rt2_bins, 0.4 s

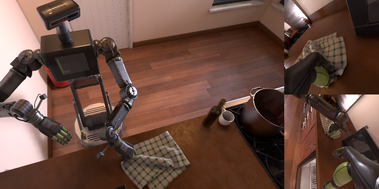R 470 -132 1082, 7 -5 -100, 57 82 0, 96, tips 15 -12 123, 21 106 124, 4 106 125, -13 107 122, -28 104 102. L 647 167 935, 6 -4 -100, -64 -76 -1, 0, tips 15 -37 125, 22 -51 126, 3 -52 126, -12 -47 122, -27 -90 109. Camera 929 140 1946, -55 20 -81, 30 95 3

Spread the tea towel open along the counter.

0 128 128 128 128 128 128 0 128 128 128 128 128 128 128 128 128 128 128 128 128 128 128 126 126 134 128 128 128 255 128 128 128 128 128 128 128 128 128 128 128 128 128 128 128
